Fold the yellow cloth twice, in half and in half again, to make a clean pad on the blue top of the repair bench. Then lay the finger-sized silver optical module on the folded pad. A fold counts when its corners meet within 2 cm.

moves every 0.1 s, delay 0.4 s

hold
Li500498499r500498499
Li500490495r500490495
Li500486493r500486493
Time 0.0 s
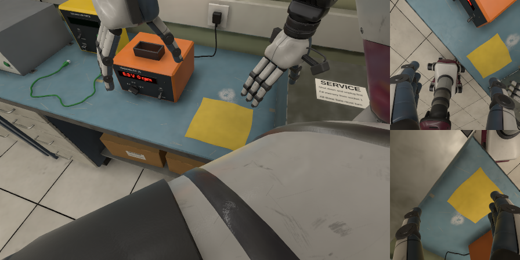C555 R552583341500600500410500456126t500425645i523574647m500574647r477574647e511473296 L474555327500600500590500544126t500576645i523426647m500426647r477426647e419489271

Li500480489r500480489
Li500484491r500484491
Li500487491r500487491
Li500491492r500491492
Li500494495
hold
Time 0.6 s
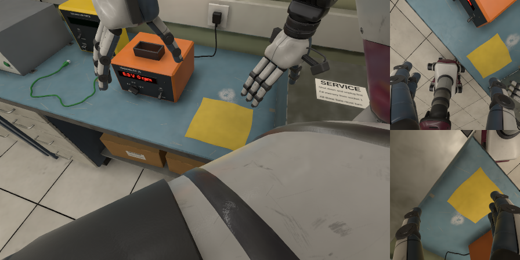C555 R552583341500600500410500456126t500425645i523574647m500574647r477574647e511473296 L474555327500600500590500544126t500576645i523413640m500426647r477413640e419489271

Ri500503499r500503499
Ri500511495r500511495 Lr500499500
Ri500517491r500517491
Ri500519489r500519489
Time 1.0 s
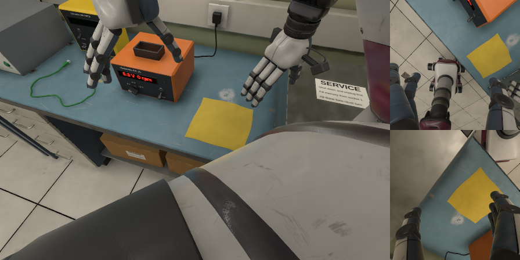C555 R552583341500600500410500456126t500425645i523574647m500574647r477574647e511473296 L474555327500600500590500544126t500576645i523399630m500426647r477399631e419489271

Ri500514491r500514491
Ri500512491r500512491
Ri500509493r500509493
hold
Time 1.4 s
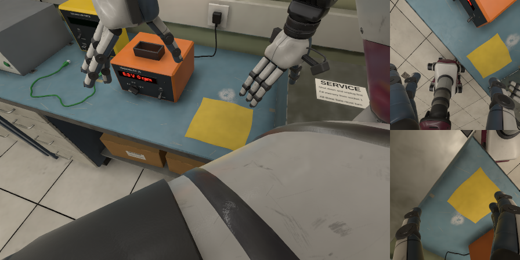C555 R552583341500600500410500456126t500425645i523582643m500574647r477582643e511473296 L474555327500600500590500544126t500576645i523397629m500426647r477397628e419489271

Ri500504497r500504497
Le495508504
Le490520510
Le486529513
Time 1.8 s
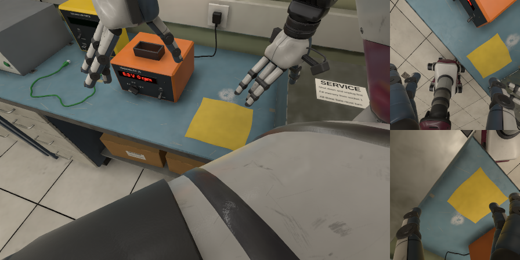C555 R552583341500600500410500456126t500424645i523599632m500574647r477599632e511473296 L474555327500600500590500544126t500576645i523397629m500426647r477397629e419489271

Le487533514
Le489536514
Rt500501500m500499500 Lt500499500m500501500e492538514
R499501501500498500500t500509500m500491500 L501502500500501500500t500491500m500509500
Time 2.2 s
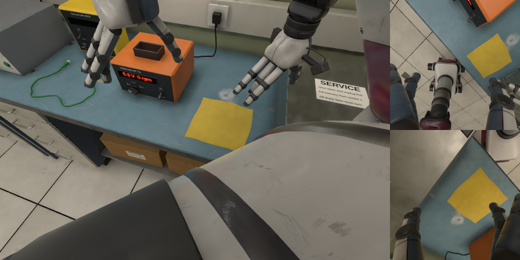C555 R552583341500600500410500456126t500424645i523603629m500574647r477603629e511473296 L474555327500600500590500544126t500576645i523397629m500426647r477397629e417493272

R498502502500495500500t500512500m500488500 L503504500501502500500t500488500m500512500
R497503503500492500500t500511500m500489500 L507506499501503500500t500489500m500511500
R496504504500489500500t500509499m500490499 L509509499501504500500t500491499m500511499
R495505506500486500500t500507499m500489499 L510512500502505499500t500493500m500511500
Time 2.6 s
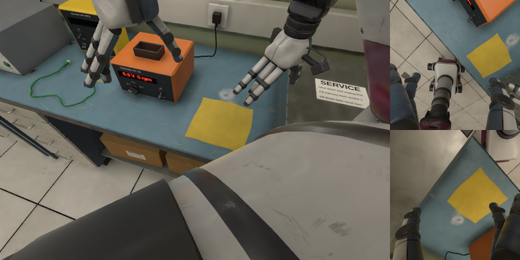C555 R552583341500600500410500456126t500425645i523603629m500573647r477603629e511473296 L474555327500600500590500544126t500575645i523397629m500426647r477397629e412507278

R494506507500483500500t500506500m500489500 L511513500503506499500t500494500m500511500
R494507507500482500500t500506500m500488500 L512513499503506499500t500494500m500512500
R494508507500482500500t500507500m500487500 L512514498502506499500t500493499m500512500
R493508507500481501500t500508500m500488500 L512515499503507499500t500492499m500512500
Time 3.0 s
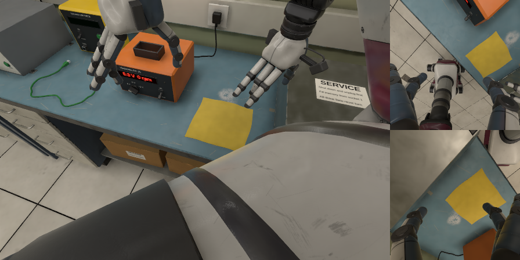C555 R551584342500600500416500446105t500437645i523603629m500560647r477603629e512473297 L476558327500600501591499540105t500563645i523397629m500440647r477397629e413510280

R493507507501481501500t500509500m500488500 L512515500503507499500t500492499m500512500
R494507507501482500500t500509500m500489500e511498506 L512514500503506499500t500492500m500512500
R494507507501482500500t500509500m500495500 L512515499503506499500t500491500m500505500
R494508506500481500500t500509500m500495500 L512515499503507500500t500490500m500505500
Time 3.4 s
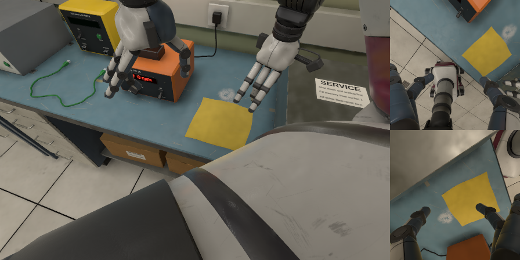C555 R549587345500600499433500426084t500444645i523603629m500546647r477603629e515473300 L481563327502600505595496532084t500556645i523397629m500454647r477397629e413513281

R494508506500481500500t500509500 L511515499503507500500t500490500m500503500
R494508506500482500500t500510500 L511515499503506500500t500489500
R494508506500482500500t500503500 L511515499503506499500t500497500m500505499
R494508506500482500500t500507499i500498502m500487497r500498502 L511515500503507499500t500489498i500502502m500519495r500502502
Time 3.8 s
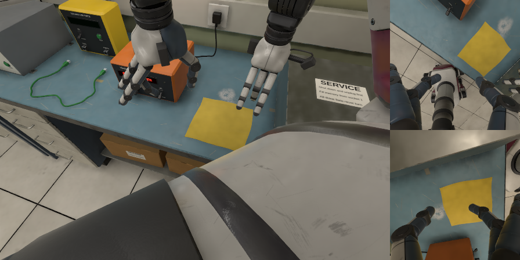C555 R546590348499600500456500410063t500453645i523603629m500533647r477603629e519472302 L486570327504599509597494522063t500548645i523397629m500467647r477397629e415516282

R494508507501481500500t500504500i500499500m500499500r500499500 L511515500503507500500t500495500i500500499m500499500r500500499
R495508506501481501500t500505499 L510515499503506500500t500498500m500497501
R495509506500482501500t500504500i500501499m500506501r500501499e503505508 L511515499503506500500t500499501m500490502
R494509506500482500500i500504496r500504496e499506508 L510515499503507500500i500496496r500496496
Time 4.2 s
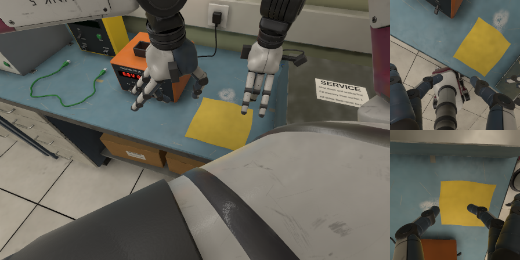C555 R543593351500600500482500402051t500462645i523603629m500531647r477603629e522473306 L491576326505599513599493513050t500537645i523397629m500470647r477397629e417519284

R494508506500482500500i500504496r500504496e502505507 L510516499503507500500i500496496r500496496
R495508505500482500500i500504496r500504497e504505508 L510516499503506500500i500496496m500499500r500496496
R495509506501481500500i500502498r500502498e499506507 L511516499503506500500
R494509506501481500500r500503497e499506507 L509515500503506500500
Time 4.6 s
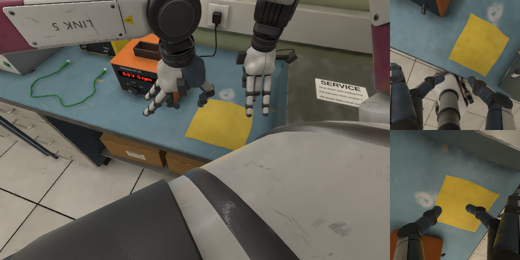C555 R541597353499600500510500400045t500466645i523599632m500529646r477599632e524475309 L496583326507598517600493503044t500533645i523401632m500472646r477401632e419522285

R494509505500482500500r500501499e500507507 L509515499504506500500
R495508506500482500500e499507506 L510516499504507500500i500496496r500496496
R496509505501482500500e499507506 L510516499503507500500
R495509505501481501500e500507507 L509516499503506500500
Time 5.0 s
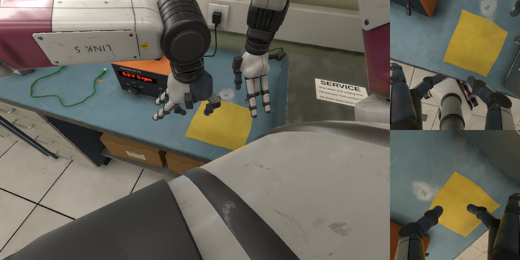C555 R539601356499600500537500407045t500468645i523600632m500530646r477601630e524478312 L500590326508598520599493492045t500532645i523401632m500470646r477401632e421525287

R495509505500481501500e499507507 L509516499503506500500i500496496r500496496
R496509505500482500500e497508506 L509515500504506501500e505512502
R496508504501482500500e496507505 L507514500504506501500e503515502
R496508504501482500500 L507514499503506501500i500496496r500496496e502514501
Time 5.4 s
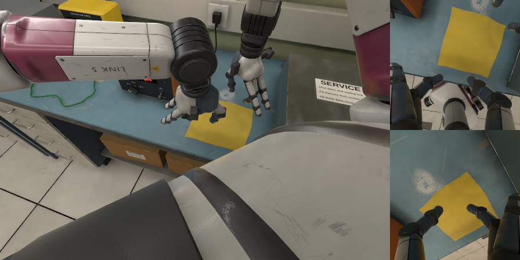C555 R537605358499600500561501421045t500468645i523599632m500530646r477603629e524481315 L505596326510597524598494482045t500532645i523402633m500470646r477402633e424529288

R496509505500482500500 L508515499503506501500
R495512506500485500500e496511507 L511520500503505501500
R494515507500488500500e492514507 L512525500503504500500
R493515506500492500500 L511525499502503500500i500496496r500496496
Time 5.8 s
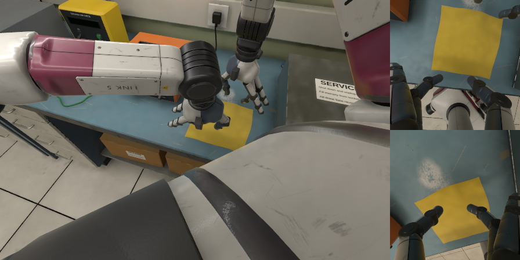C555 R535609360498600500580501440045t500468645i523599632m500530646r477603629e522484318 L508603326512595528596496473045t500532645i523402633m500470646r477402633e426534288

R495512505501495500500 L509520499
R498508503 L507512500r500494494
hold
R499500501500500500500 Li500496496
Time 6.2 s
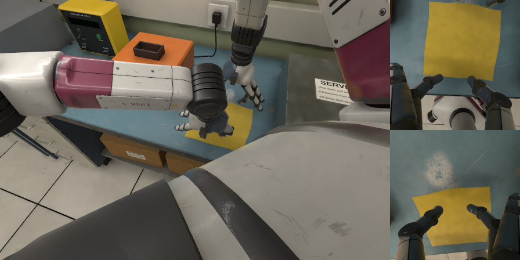C555 R532613363499600500592501460045t500468645i523599632m500530646r477603629e521488321 L513611325513594531594498466045t500532645i523402633m500470646r477402633e429539289

Lr500496496
R500500500 L500500500
R500502500 L500502500
R499505500 L500506500i500496496
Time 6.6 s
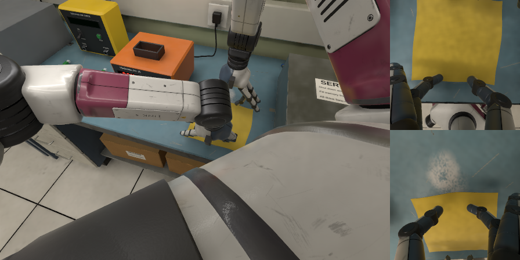C555 R531617364499600501593501464045t500468645i523599632m500530646r477603629e521491323 L515617325513594531594499465045t500532645i523402633m500470646r477401633e433542290

R499508501 L500508501
R500509501500499500500 L500509501r500496496
R500509501 L500509500
R499508501 L500508499
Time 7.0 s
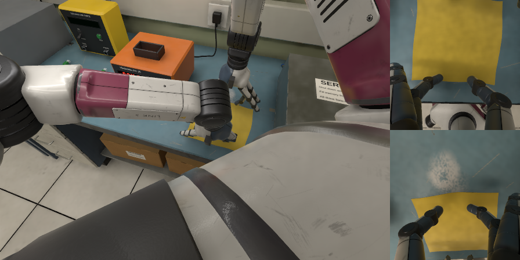C555 R531617364499600500593501464045t500468645i523599632m500530646r477603629e521492323 L515617325513594532594499465045t500532645i523403634m500470646r477401633e433542290

R499506500 L500506500i500496497
Lr500496496
hold
Li500496496
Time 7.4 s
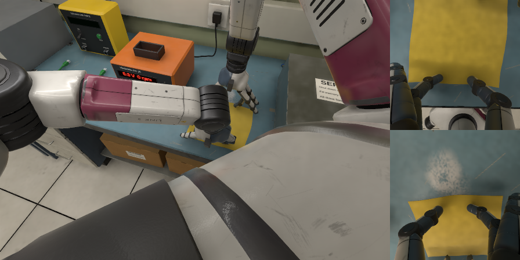C555 R531621365499600500594501465045t500468645i523599632m500530646r477603629e521494325 L515621325513594532594499465045t500532645i523403634m500470646r477402633e433544290

Lm500500501
L500502500500499500500i500496497r500494494
R500502501m500500501
Lr500496496
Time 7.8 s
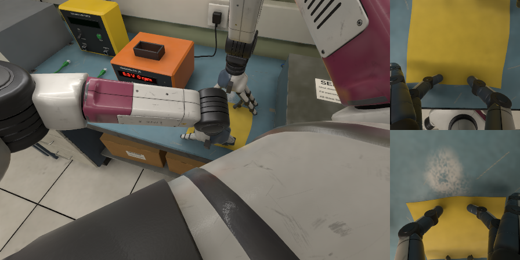C555 R531622365499600500594501465045t500468645i523599632m500530646r477603629e521495326 L515622325513594532594499465045t500532645i523401632m500470646r477402633e433545290

R500502500 L500503500i500499499r500496496
R500503500
Lr500496496
hold
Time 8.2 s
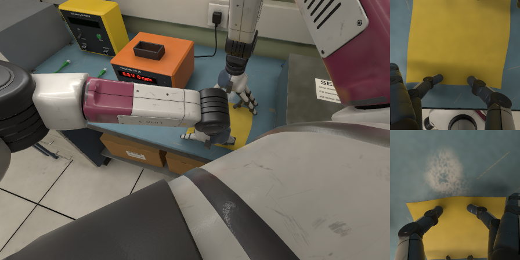C555 R531622365499600500594501465045t500468645i523599632m500530646r477603629e521495326 L515622325513594532594499466045t500532645i523399630m500470646r477401633e434545290

Rm500501501 Lt500500499m500499501
Rt500501500m500500501 Lt500499500m500500501
R499503501t500505500m500495500 Lt500495500m500505501
R498503501 L498503501m500505500
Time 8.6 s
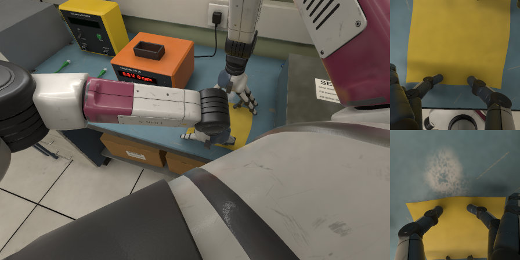C555 R531622365499600500594501465044t500468645i523599632m500530646r477603629e521495326 L515622326513594532594499466045t500532645i523398629m500470646r477402633e434545290

R497503502t500505500 L497504501t500495500
R496504502t500505500m500496500 L497504501t500495500m500505500
R496504502t500505500m500496500 L497503501t500495500m500505500
R497503501t500505500 L496504502t500495500
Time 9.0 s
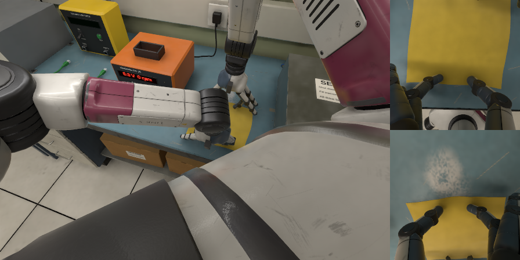C555 R531622365499600500594501465044t500469645i523599632m500530646r477603629e521496326 L515622326512594532594499466044t500531645i523398629m500470647r477402633e434545290

R497503501t500505500m500496500 L496504502t500495500m500505500
R497504502 L496504502500500500500t500494500
R496504502t500504500m500497501 L496504502m500504500
Rt500504501m500497501 L495504502t500494499m500504500
